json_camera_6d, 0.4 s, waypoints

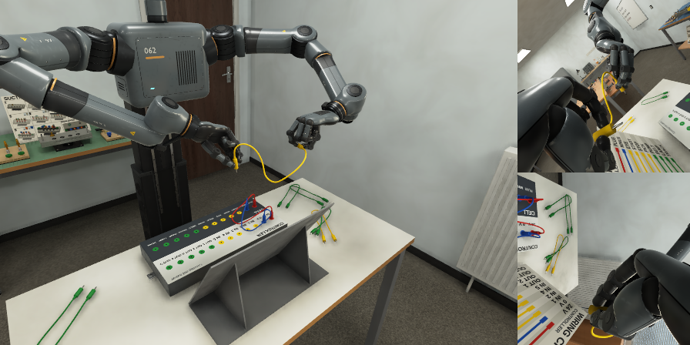R -71 -31 857, 65 76 2, 45 -41 80, 5, tips 17 34 124, 24 55 125, 6 56 125, -14 42 57. L 115 -70 899, -37 91 16, 78 21 59, 1, tips 17 -33 107, 25 -56 108, 6 -45 65, -13 -42 57. Base. Camera 763, 2 -89 -46
{"right": {"position": [-0.071, -0.031, 0.857], "rotation": [-0.611, 0.512, 0.604, 0.447, -0.406, 0.797], "gripper": 0.005, "thumb": [0.017, 0.034, 0.124], "index": [0.024, 0.055, 0.125], "middle": [0.006, 0.056, 0.125], "ring": [-0.014, 0.042, 0.057]}, "left": {"position": [0.115, -0.070, 0.899], "rotation": [-0.507, -0.345, 0.790, 0.778, 0.212, 0.592], "gripper": 0.001, "thumb": [0.017, -0.033, 0.107], "index": [0.025, -0.056, 0.108], "middle": [0.006, -0.045, 0.065], "ring": [-0.013, -0.042, 0.057]}, "base": [0.000, 0.000, 0.000]}

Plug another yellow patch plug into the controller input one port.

{"right": {"position": [-0.073, -0.081, 0.842], "rotation": [-0.596, 0.498, 0.629, 0.489, -0.396, 0.777], "gripper": 0.000, "thumb": [0.018, 0.043, 0.122], "index": [0.024, 0.051, 0.124], "middle": [0.006, 0.051, 0.123], "ring": [-0.013, 0.042, 0.058]}, "left": {"position": [0.079, 0.042, 0.935], "rotation": [-0.388, 0.043, 0.921, 0.911, 0.172, 0.376], "gripper": 0.000, "thumb": [0.018, -0.036, 0.106], "index": [0.025, -0.054, 0.107], "middle": [0.006, -0.045, 0.065], "ring": [-0.013, -0.042, 0.057]}, "base": [0.000, 0.000, 0.000]}
